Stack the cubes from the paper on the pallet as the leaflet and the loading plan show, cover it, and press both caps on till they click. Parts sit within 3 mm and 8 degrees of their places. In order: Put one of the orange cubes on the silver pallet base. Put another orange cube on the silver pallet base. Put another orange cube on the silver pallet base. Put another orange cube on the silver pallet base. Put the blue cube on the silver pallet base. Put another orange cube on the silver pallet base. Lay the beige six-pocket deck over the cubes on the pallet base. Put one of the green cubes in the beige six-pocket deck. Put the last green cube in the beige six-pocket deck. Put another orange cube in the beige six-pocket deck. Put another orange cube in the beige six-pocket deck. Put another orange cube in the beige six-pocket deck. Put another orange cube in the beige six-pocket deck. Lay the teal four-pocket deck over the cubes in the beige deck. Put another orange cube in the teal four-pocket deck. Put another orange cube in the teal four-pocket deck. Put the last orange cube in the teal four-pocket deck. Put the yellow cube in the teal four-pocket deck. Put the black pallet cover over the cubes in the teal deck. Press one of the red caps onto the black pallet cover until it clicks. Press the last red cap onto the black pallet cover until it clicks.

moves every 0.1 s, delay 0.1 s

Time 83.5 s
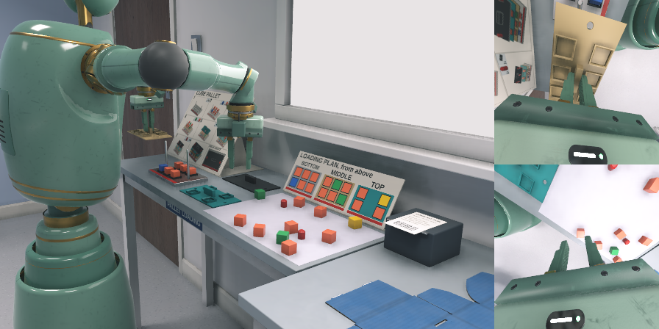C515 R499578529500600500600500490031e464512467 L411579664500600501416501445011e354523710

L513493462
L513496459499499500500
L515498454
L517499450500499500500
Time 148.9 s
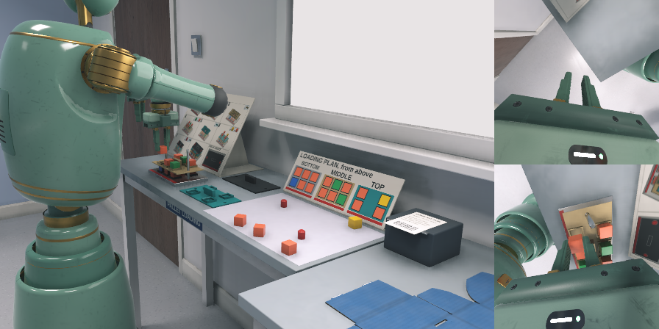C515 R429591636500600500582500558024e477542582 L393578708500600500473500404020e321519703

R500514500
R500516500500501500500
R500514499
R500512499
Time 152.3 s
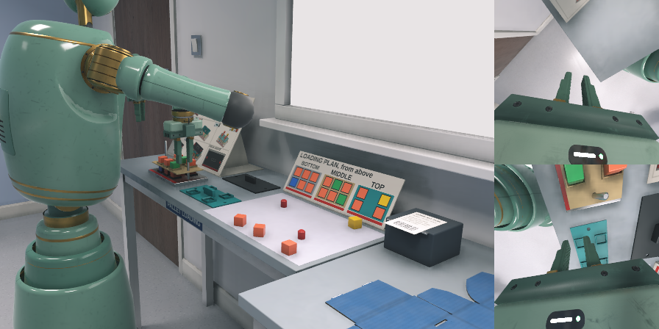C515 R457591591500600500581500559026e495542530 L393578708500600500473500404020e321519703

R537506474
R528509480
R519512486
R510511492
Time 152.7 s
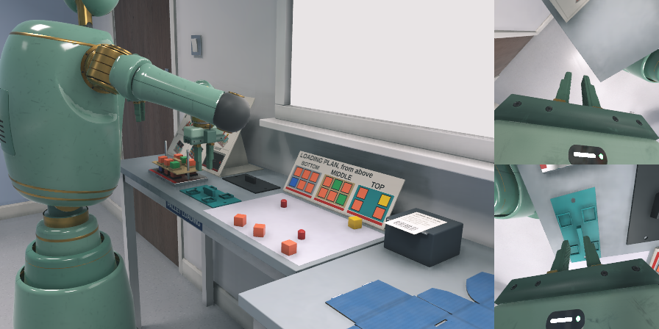C515 R472594580500600500580500560026e493540510 L393578708500600500473500404020e321519703

R504506496
hold
hold
hold
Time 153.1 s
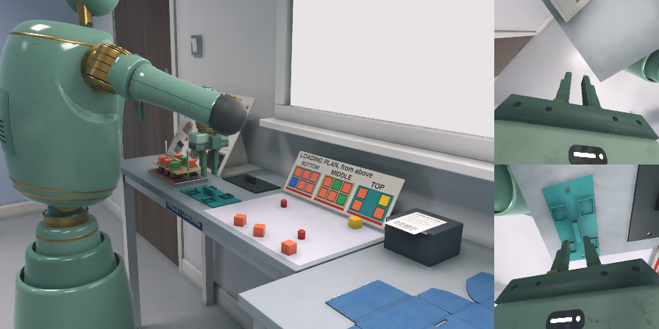C515 R475597577500600500580500560026e491541507 L393578708500600500473500404020e321519703

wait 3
R499508501
R499517502
R499521502
R499520501
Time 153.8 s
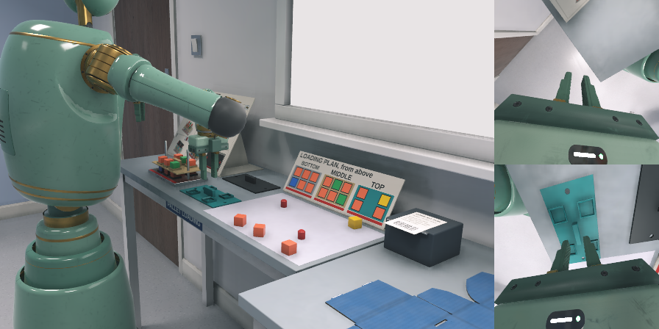C515 R475602578500600500580500560026e490544508 L393578708500600500473500404020e321519703

R499518500
R499516500501501500500
R500512500
R500508500500500500500
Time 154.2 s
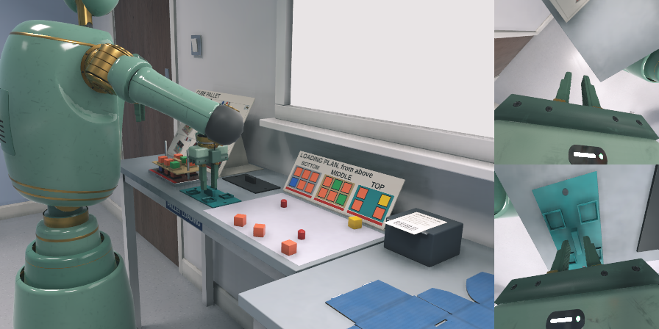C515 R475609578500600500581500559026e489548508 L393578708500600500473500404020e321519703

hold
hold
R500500500
R500500500500500500474
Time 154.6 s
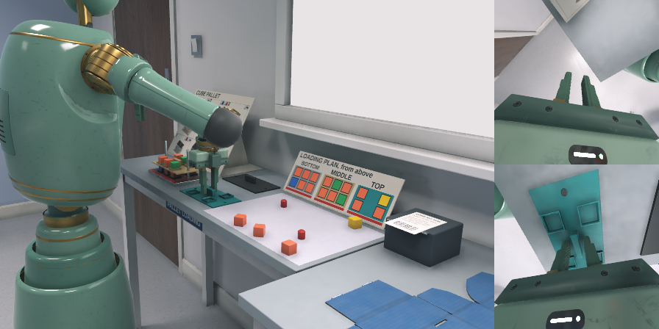C515 R475611578500600500580500559026e489548508 L393578708500600500473500404020e321519703

hold
hold
hold
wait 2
R500487499
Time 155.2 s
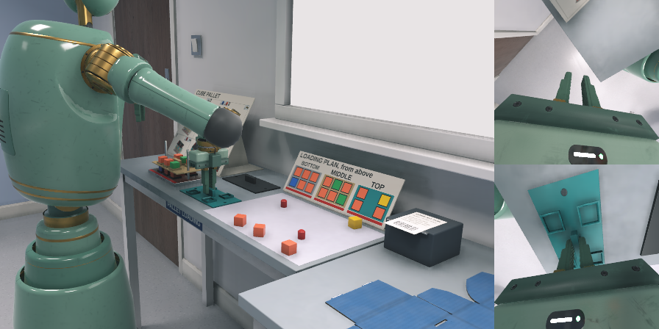C515 R475611578500600500580500559011e489549508 L393578708500600500473500404020e321519703

R500473499
R499462500
R498458501
R496458503e509481507
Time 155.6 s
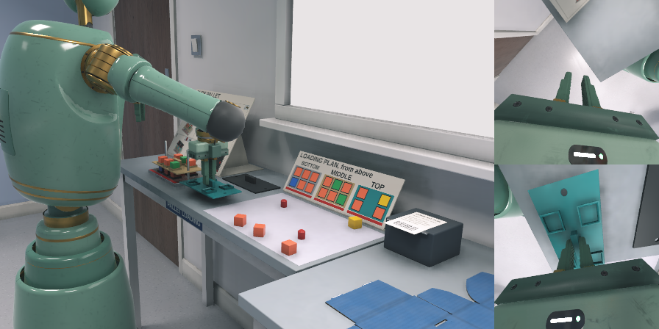C515 R475601578500600500580500559011e491544508 L393578708500600500473500404020e321519703

R493462504
R490467507
R488472509
R485475513500501500500
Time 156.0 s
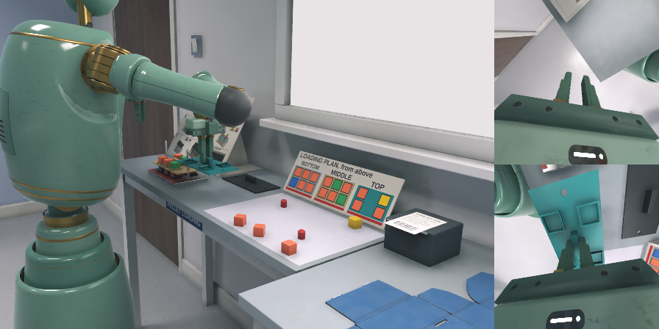C515 R472585580500600500581500559011e494536512 L393578708500600500473500404020e321519703

R482478515
R477482518
R474486520499500500500
R471490524
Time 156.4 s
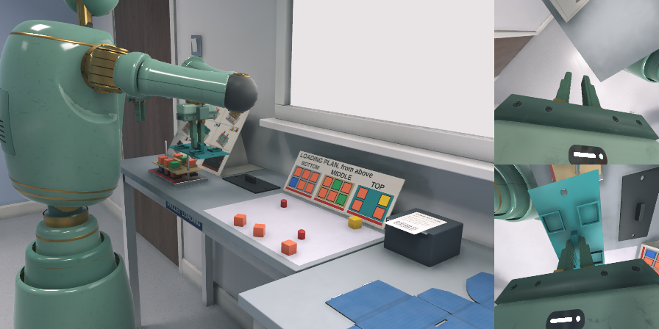C515 R464576587500600500581500558011e498529523 L393578708500600500473500404020e321519703

R468493528500501500500e500494551
R462497531
R458499534
R458500535
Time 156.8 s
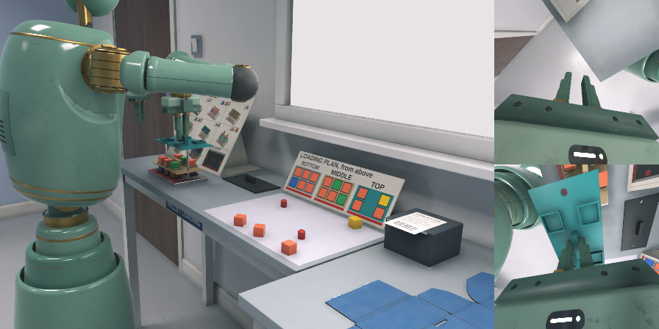C515 R449573600500600499582500558011e497525551 L393578708500600500473500404020e321519704

R460501533e482500554
R468503526e483504541
R478504518e487505526
R488502510
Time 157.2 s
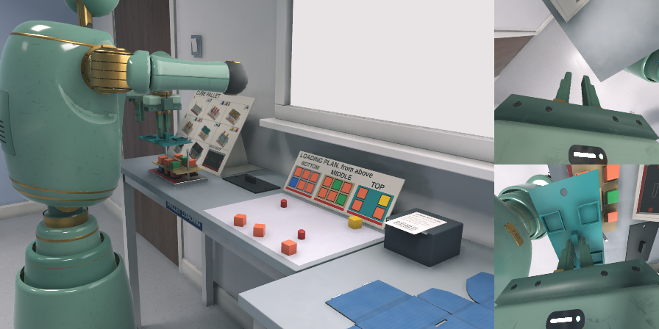C515 R435574611500600499582500558011e491524567 L393578708500600500473500404020e321519704

hold
hold
R500500499500501500500
hold
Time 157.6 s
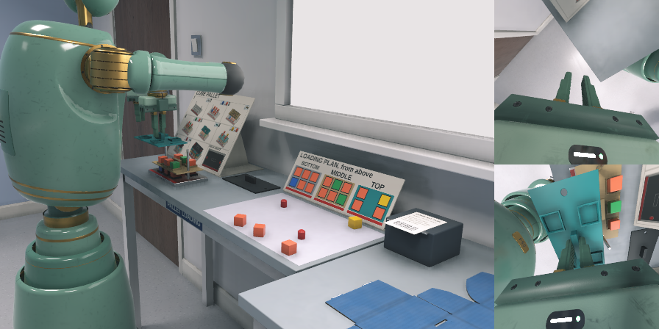C515 R432575614500600500582500558011e489525571 L393578708500600500473500404020e321519703

R500499500
hold
hold
hold
R506500510
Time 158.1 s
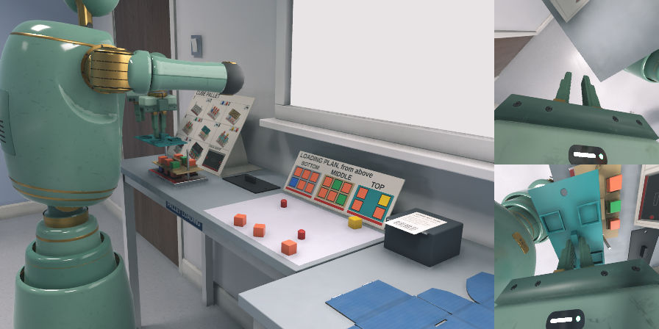C515 R432575614500600500582500557011e489525571 L393578708500600500473500404020e321519703

R513500522
R518501530
R519501531501501500500e495508506
R517501527e495508506
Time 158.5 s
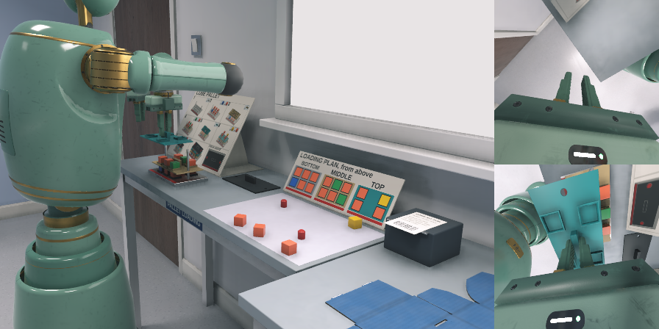C515 R436575622500600499582501557011e488526572 L393578708500600500473500404020e321519703

R513501521e496506506
R507504512e497506503
R503507504
R500508500
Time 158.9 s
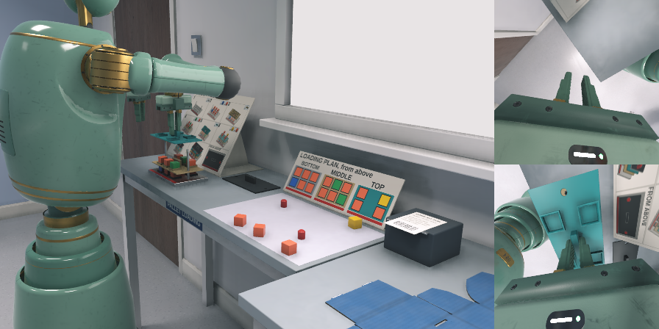C515 R442577631500600500583500556011e486529574 L393578708500600500473500404020e321519703

R499509499
R499508500
R500507500
R500507499
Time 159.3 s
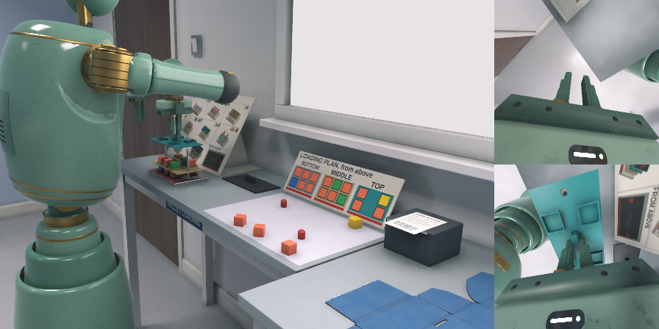C515 R442581631500600500583500556011e486532574 L393578708500600500473500404020e321519703

R500506499
R500504499
hold
hold
